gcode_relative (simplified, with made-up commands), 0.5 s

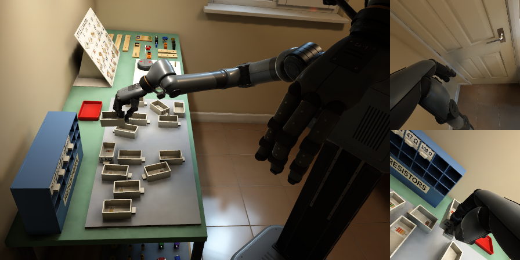R 466 -628 153, 14 -9 -99, 83 -53 17, 0, tips 16 40 122, 24 53 125, 6 53 124, -13 42 57. L 603 60 581, 0 0 -100, -100 0 0, 96, tips 17 13 122, 29 -106 123, 6 -107 125, -18 -107 121. Camera 923 182 812, -57 -55 -61, -75 65 11

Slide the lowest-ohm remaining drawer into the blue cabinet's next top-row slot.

T1 G91 G1 X85.0 Y66.5 Z26.4 A-1.2 B-1.6 C0.4 S0.0
T2 G91 G1 X0.0 Y0.1 Z0.0
